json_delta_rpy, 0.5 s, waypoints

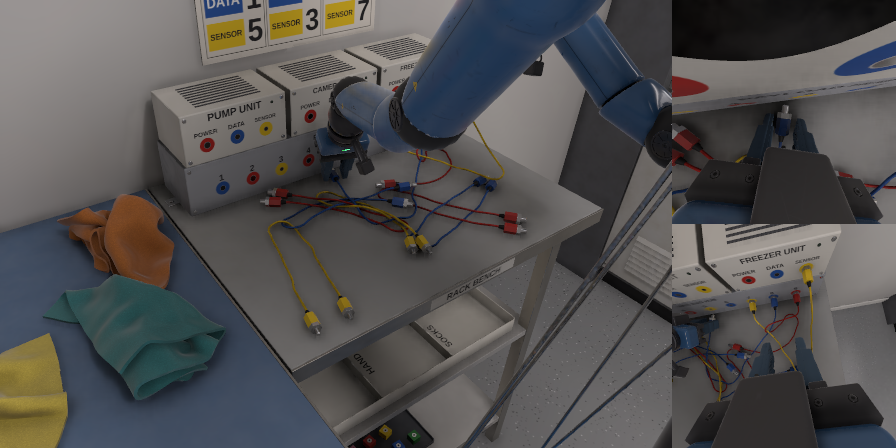R 543 -224 215, 53 0 -85, 0 -100 0, 32. L 664 17 21, 40 -12 -91, -31 -95 0, 30. Base. Camera -162 613 629, 65 -48 -59, -58 -82 2

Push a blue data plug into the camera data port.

{"right": {"position": {"x": 0.1, "y": 0.0, "z": 0.0}}, "left": {"position": {"x": 0.0, "y": 0.0, "z": -3.3}, "rotation": {"roll": -0.4, "pitch": -0.1, "yaw": 0.0}, "grip": 0.00}, "base": {"forward": 0.1, "left": 0.0, "turn_left": 0.0}}
